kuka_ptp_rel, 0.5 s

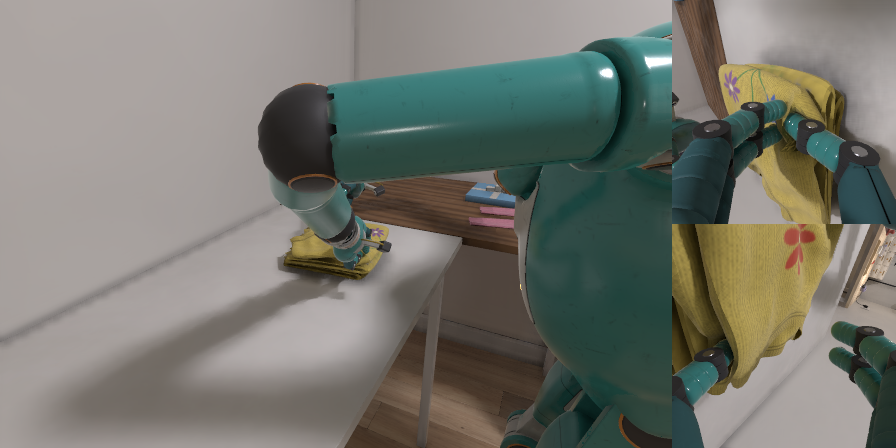R joints 70 51 -78 60 -26 53 67, 573 -131 881, 10 85 -52, -26 53 81, 75, tips 0 -47 146, 12 45 147, -12 45 147. L joints 84 48 -104 100 -35 5 102, 450 -23 854, 16 -79 -60, 6 61 -79, 0, tips 0 8 146, 12 -6 147, -12 -7 148. Torso joints 486. Base. Camera 118 694 1229, 44 -82 -37, -88 -48 -1

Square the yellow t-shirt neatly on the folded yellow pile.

R: GRIP(74.3)
L: PTP_REL {A1 -1.28, A2 1.28, A3 2.63, A4 1.30, A5 0.05, A6 0.30, A7 -1.05}
L: GRIP(18.3)
L: SET_thumb({thumb_x 0.0, thumb_y 35.1, thumb_z 12.6})
L: SET_index({index_x 0.0, index_y -29.8, index_z 8.6})
L: SET_middle({middle_x 0.0, middle_y -30.2, middle_z 8.6})
